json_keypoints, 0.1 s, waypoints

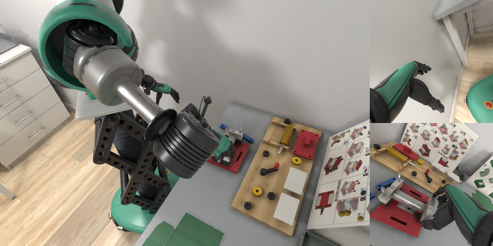R 319 -234 861, 10 10 -99, 70 -71 0, 44, tips 14 6 124, 14 85 125, 6 45 62, -10 42 56, -22 42 51. L 185 246 744, 0 0 -100, -100 0 0, 96, tips 15 12 123, 21 -106 124, 4 -106 125, -13 -107 122, -28 -104 102. Base. Camera 126 -722 1579, 10 69 -72, 97 -24 -9
{"right": {"points": [307.6, -245.9, 980.0, 296.8, -211.2, 861.2, 342.0, -256.8, 861.1], "thumb": [14.2, 5.7, 124.4], "index": [14.4, 85.0, 125.3], "middle": [6.1, 44.8, 62.4], "ring": [-9.8, 42.3, 55.9], "little": [-22.0, 41.8, 51.1]}, "left": {"points": [184.6, 246.2, 864.5, 126.7, 246.5, 744.4, 242.7, 246.3, 744.5], "thumb": [15.0, 12.0, 123.1], "index": [21.1, -105.7, 124.2], "middle": [4.0, -106.2, 125.3], "ring": [-12.5, -106.9, 121.5], "little": [-28.2, -104.4, 102.2]}, "base": [0.0, 0.0, 0.000]}

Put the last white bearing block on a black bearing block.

{"right": {"points": [307.6, -247.1, 977.5, 302.2, -216.5, 859.0, 336.6, -250.9, 858.6], "thumb": [16.1, 23.4, 123.5], "index": [16.3, 67.2, 124.5], "middle": [6.1, 44.8, 62.3], "ring": [-9.9, 42.5, 55.6], "little": [-21.4, 40.9, 51.8]}, "left": {"points": [184.9, 246.7, 864.1, 126.9, 246.7, 744.1, 242.9, 246.7, 744.1]}}
